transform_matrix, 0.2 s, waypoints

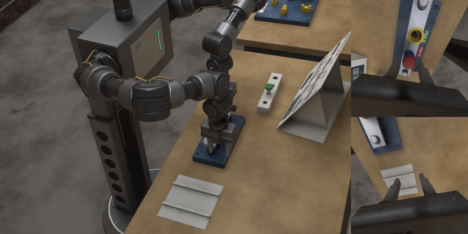R 501 -199 181, 0 0 -100, 100 8 0, 50. L 403 41 150, 0 0 -100, -100 -8 0, 44. Base. Camera 967 -1171 1304, -41 63 -66, 88 47 -10
right matrix: -0.082 0.997 -0.002 0.501 0.997 0.082 -0.002 -0.199 -0.002 -0.002 -1.000 0.181; gripper: 0.050
left matrix: 0.085 -0.996 0.003 0.403 -0.996 -0.085 0.000 0.041 0.000 -0.003 -1.000 0.150; gripper: 0.044
base: 0.000 0.000 0.000

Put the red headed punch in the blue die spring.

right matrix: -0.082 0.997 -0.002 0.501 0.997 0.082 -0.002 -0.199 -0.002 -0.002 -1.000 0.182
left matrix: 0.085 -0.996 -0.001 0.403 -0.996 -0.085 -0.001 0.041 0.001 0.001 -1.000 0.150; gripper: 0.058
